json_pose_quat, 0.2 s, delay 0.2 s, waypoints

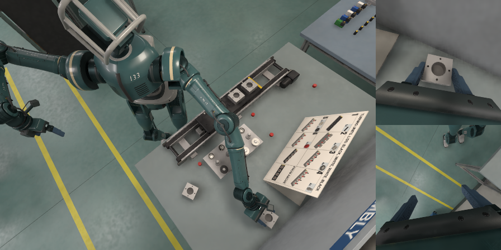R 341 -339 1201, 0 0 -100, 0 100 0, 110. L 614 631 910, 40 60 -70, 83 -56 0, 64. Base. Camera 587 398 1943, -37 -15 -92, -7 99 -13
{"right": {"position": [0.341, -0.339, 1.201], "rotation": [0.000, 0.000, 1.000, 0.000], "gripper": 0.110}, "left": {"position": [0.614, 0.631, 0.910], "rotation": [0.183, -0.813, -0.433, -0.344], "gripper": 0.064}, "base": [0.000, 0.000, 0.000]}

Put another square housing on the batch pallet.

{"left": {"position": [0.615, 0.632, 0.931], "gripper": 0.051}}
